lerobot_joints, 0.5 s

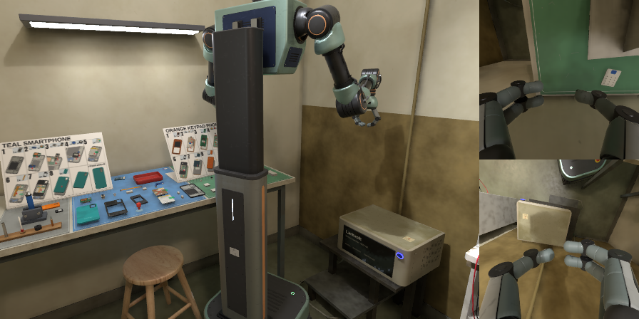R joints 16 16 97 17 -113 -76, 491 -322 265, 0 0 -100, 20 98 0, 13, tips 0 -15 130, 12 14 130, -12 15 131. L joints 20 26 55 25 -78 -44, 491 470 103, 0 0 -100, -88 48 0, 42, tips 0 30 129, 12 -29 131, -12 -29 131. Torso joints 941. Base. Camera -983 -628 511, 78 56 -27, 58 -82 -3
{"right_j1.pos": 16.5, "right_j2.pos": 15.8, "right_j3.pos": 97.5, "right_j4.pos": 16.6, "right_j5.pos": -113.5, "right_j6.pos": -76.2, "right_grip.pos": 10, "right_thumb_x.pos": 0.0, "right_thumb_y.pos": -15.4, "right_thumb_z.pos": 129.9, "right_index_x.pos": 11.5, "right_index_y.pos": 14.3, "right_index_z.pos": 130.4, "right_middle_x.pos": -11.5, "right_middle_y.pos": 14.7, "right_middle_z.pos": 130.5, "left_j1.pos": 20.2, "left_j2.pos": 26.3, "left_j3.pos": 55.0, "left_j4.pos": 25.3, "left_j5.pos": -78.3, "left_j6.pos": -43.7, "left_grip.pos": 33, "left_thumb_x.pos": 0.0, "left_thumb_y.pos": 30.3, "left_thumb_z.pos": 129.5, "left_index_x.pos": 11.5, "left_index_y.pos": -29.0, "left_index_z.pos": 130.5, "left_middle_x.pos": -11.5, "left_middle_y.pos": -28.8, "left_middle_z.pos": 130.6, "t1.pos": 940.5, "forward.pos": 0.0, "left.pos": 0.0, "turn_left.pos": 0.0}

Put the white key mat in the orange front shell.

{"right_j1.pos": 16.5, "right_j2.pos": 15.8, "right_j3.pos": 97.4, "right_j4.pos": 16.6, "right_j5.pos": -113.4, "right_j6.pos": -76.2, "right_grip.pos": 10, "right_thumb_x.pos": 0.0, "right_thumb_y.pos": -15.3, "right_thumb_z.pos": 129.9, "right_index_x.pos": 11.5, "right_index_y.pos": 14.6, "right_index_z.pos": 130.5, "right_middle_x.pos": -11.5, "right_middle_y.pos": 15.1, "right_middle_z.pos": 130.5, "left_j1.pos": 10.8, "left_j2.pos": 32.6, "left_j3.pos": 56.1, "left_j4.pos": 34.0, "left_j5.pos": -72.3, "left_j6.pos": -53.7, "left_grip.pos": 33, "left_thumb_x.pos": 0.0, "left_thumb_y.pos": 30.4, "left_thumb_z.pos": 129.5, "left_index_x.pos": 11.5, "left_index_y.pos": -29.1, "left_index_z.pos": 130.4, "left_middle_x.pos": -11.5, "left_middle_y.pos": -28.7, "left_middle_z.pos": 130.5, "t1.pos": 940.6, "forward.pos": -0.1, "left.pos": -0.1, "turn_left.pos": 0.0}
